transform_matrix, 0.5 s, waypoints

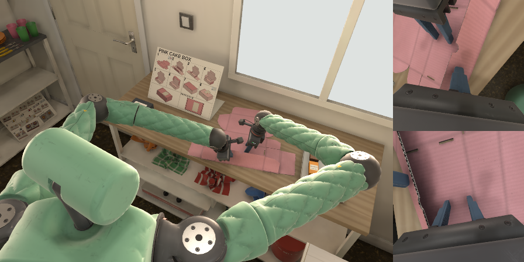R 787 -417 17, 5 26 -96, 99 -16 0, 40. L 712 -333 43, 36 -34 -87, -92 2 -39, 0. Base. Camera -230 -281 1136, 70 8 -71, 10 -99 -1
right matrix: 0.151 0.988 0.045 0.787 0.953 -0.157 0.258 -0.417 0.262 0.004 -0.965 0.017; gripper: 0.040
left matrix: -0.146 -0.923 0.357 0.712 -0.941 0.018 -0.338 -0.333 0.306 -0.385 -0.871 0.043; gripper: 0.000
base: 0.000 0.000 0.000

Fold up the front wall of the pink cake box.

right matrix: 0.149 0.988 0.041 0.784 0.954 -0.155 0.258 -0.416 0.262 0.000 -0.965 0.008
left matrix: -0.143 -0.927 0.346 0.721 -0.941 0.019 -0.339 -0.333 0.307 -0.374 -0.875 0.016
